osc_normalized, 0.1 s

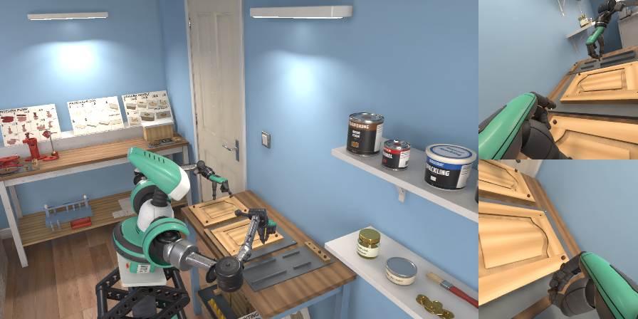R 539 -141 91, 1 0 -100, 73 68 1, 4, tips 15 37 124, 23 54 125, 7 57 126, -10 43 56, -22 42 51. L 495 305 108, 6 -41 -91, -68 65 -34, 72, tips 15 12 123, 15 -105 124, 6 -44 74, -10 -40 66, -21 -40 59. Base. Camera -81 -1460 1089, 33 86 -38, 93 -37 -2

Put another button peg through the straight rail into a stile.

[-0.082, 0.031, -0.003, 0.000, 0.005, 0.065, 1.00, 0.000, 0.000, 0.000, 0.000, 0.000, 0.000, 0.000, 0.000, 0.000, 0.000, 0.000, 0.000, 0.000, 0.000, 0.000, 0.000, 0.000, 0.000, 0.000, 0.000, 0.000, -0.48, 0.000, 0.000, 0.000, 0.000, 0.000, 0.000, 0.000, 0.000, 0.000, 0.000, 0.000, 0.000, 0.000, 0.000, 0.000, 0.000, 0.000, 0.000]
